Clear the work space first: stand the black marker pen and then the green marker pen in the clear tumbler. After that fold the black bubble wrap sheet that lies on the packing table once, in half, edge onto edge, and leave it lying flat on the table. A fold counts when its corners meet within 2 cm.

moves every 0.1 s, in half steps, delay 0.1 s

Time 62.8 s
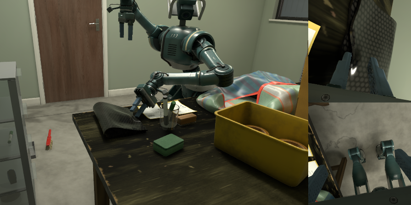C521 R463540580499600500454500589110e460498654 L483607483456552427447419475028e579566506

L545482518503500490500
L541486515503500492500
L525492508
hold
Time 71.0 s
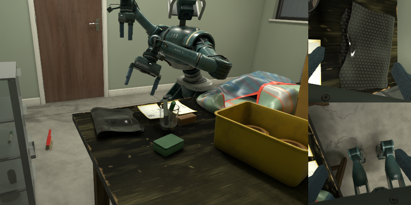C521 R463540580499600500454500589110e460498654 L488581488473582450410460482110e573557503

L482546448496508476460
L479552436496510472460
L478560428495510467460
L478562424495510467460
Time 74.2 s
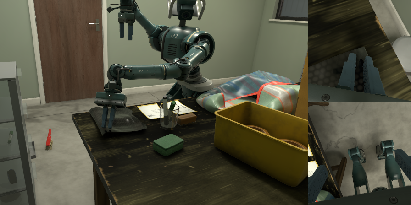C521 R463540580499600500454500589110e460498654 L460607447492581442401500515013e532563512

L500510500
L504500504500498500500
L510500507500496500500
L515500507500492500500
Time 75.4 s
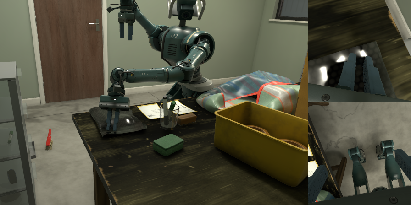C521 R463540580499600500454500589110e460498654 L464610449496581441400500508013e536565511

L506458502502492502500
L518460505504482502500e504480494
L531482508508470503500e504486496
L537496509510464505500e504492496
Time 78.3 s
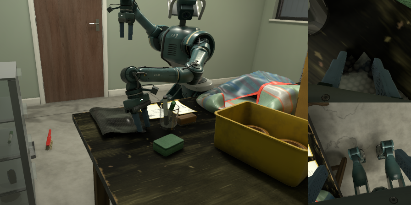C521 R463540580499600500454500589110e460498654 L495612460528594480445499417042e544566508

L504508504502500500493
L506508506
L505508508502500498490
L506508506
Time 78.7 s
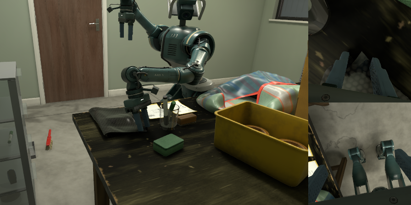C521 R463540580499600500454500589110e460498654 L495612460528594480445499417035e545566507

L506508506502500498497
hold
hold
hold
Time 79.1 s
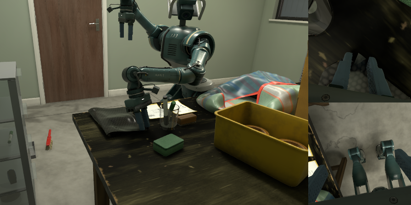C521 R463540580499600500454500589110e460498654 L496612461528594480445499416025e546566507

L502484502502502498509
L500462504500502500500
L495448512495508510500
L492452521491512517500
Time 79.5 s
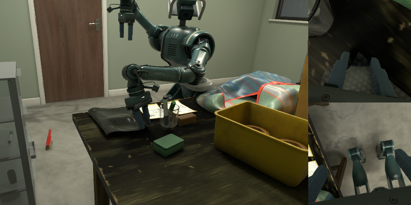C521 R463540580499600500454500589110e460498654 L496609461528594480444499417034e547565507

L490468529486516523500
L485482533484518527500
L485488537484520527500
L487490535484520527500e567492495
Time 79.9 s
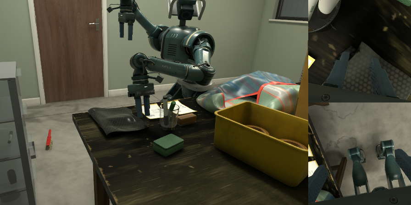C521 R463540580499600500454500589110e460498654 L494601467510594469437482425034e558565505

L485490537484520529500
L487490537484520529500
L485490537484520529500
L487490537484520527500
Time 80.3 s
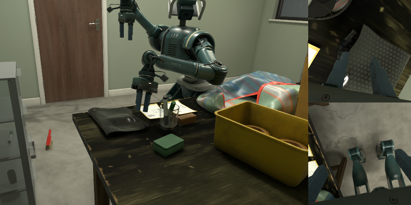C521 R463540580499600500454500589110e460498654 L491599475486590458433460438034e572563504

L487494535484520527500
L487498535484520527500
L490508531484520529500
L494516530482520529500
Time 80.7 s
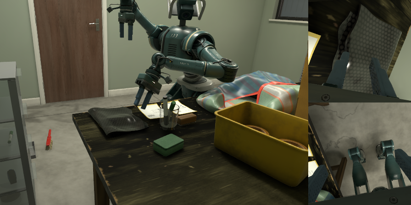C521 R463540580499600500454500589110e460498654 L488598481466580451434443452034e583560505

L498524526484520527500
L498528524486518525500
L499528518488514519500
L501522514491512513500
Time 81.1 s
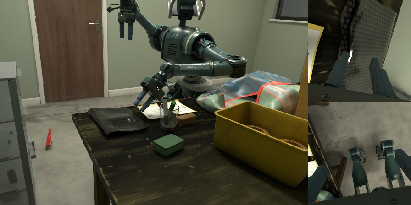C521 R463540580499600500454500589110e460498654 L487602488442563449442424471034e592555507

L501512508495506508500
hold
hold
hold
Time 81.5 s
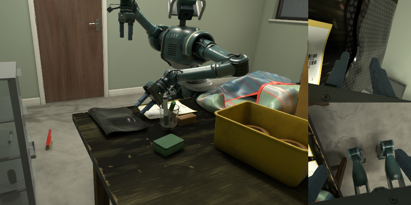C521 R463540580499600500454500589110e460498654 L487605490435557449446419477034e594554508

L489506491
L477510484
L471510482
L473506482
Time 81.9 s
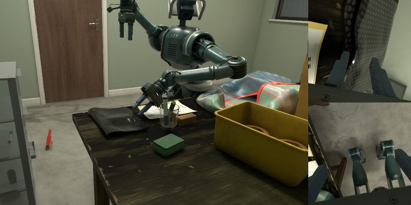C521 R463540580499600500454500589110e460498654 L485606488436557449446419477034e592557507

L475504484
L477502486
L487500491
hold
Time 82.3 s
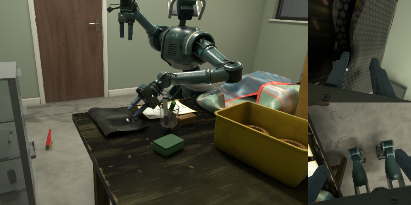C521 R463540580499600500454500589110e460498654 L479607485436557449446419477034e588562507

hold
L500500502500500500466
hold
hold
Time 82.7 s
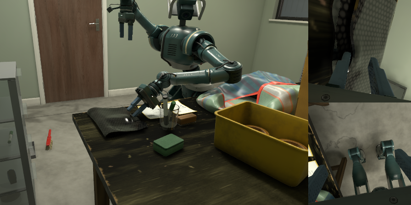C521 R463540580499600500454500589110e460498654 L479607485436557449446419477026e588562507

hold
hold
hold
hold
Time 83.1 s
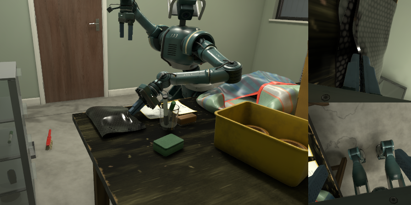C521 R463540580499600500454500589110e460498654 L479607485436557449446419477004e588562507

hold
hold
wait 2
L492480495500502498500
L483460491502500494500
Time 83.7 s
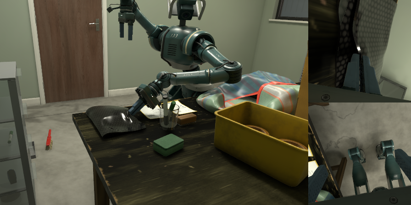C521 R463540580499600500454500589110e460498654 L479607485436557449446419477004e588562507

L477448488502500494500
L477450488503500492500
L477448486503500492500
L473444486505500492500
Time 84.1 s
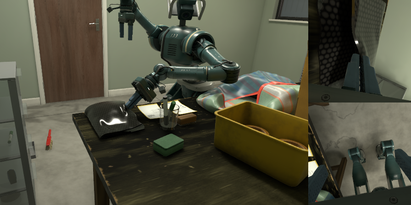C521 R463540580499600500454500589110e460498654 L475598482438561450443422476004e584562506

L471440482505500492500e454500492
L467436479505500492500e448496492
L466436479503500490500
L466434479503500490500
